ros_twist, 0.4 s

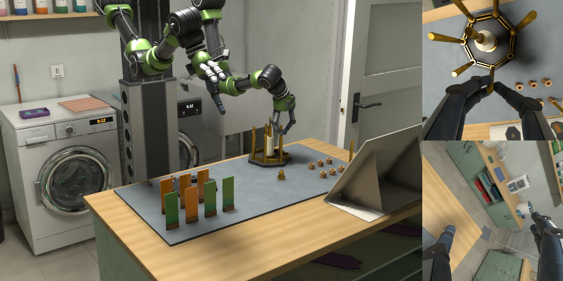R 845 -225 1294, 80 -4 -59, 53 -42 74, 126, tips 0 -75 146, 12 74 147, -12 74 147. L 519 291 1011, -1 -4 -100, 28 96 -4, 1, tips 0 9 145, 12 -8 146, -12 -9 146. Base. Camera 1845 -883 1573, -80 50 -32, 54 84 -2

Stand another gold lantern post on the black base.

right_twist: {linear: {x: 0.000, y: 0.000, z: 0.000}, angular: {x: 0.00, y: 0.00, z: 0.00}}
right_gripper: {position: 0.126}
right_thumb: {thumb_x: 0.000, thumb_y: 0.000, thumb_z: 0.000}
right_index: {index_x: 0.000, index_y: 0.000, index_z: 0.000}
right_middle: {middle_x: 0.000, middle_y: 0.000, middle_z: 0.000}
left_twist: {linear: {x: -0.002, y: 0.001, z: -0.042}, angular: {x: 0.00, y: 0.00, z: 0.00}}
left_gripper: {position: 0.000}
left_thumb: {thumb_x: 0.000, thumb_y: 0.000, thumb_z: 0.000}
left_index: {index_x: 0.000, index_y: 0.000, index_z: 0.000}
left_middle: {middle_x: 0.000, middle_y: 0.000, middle_z: 0.000}
cmd_vel: {linear: {x: 0.000, y: 0.000}, angular: {z: 0.000}}
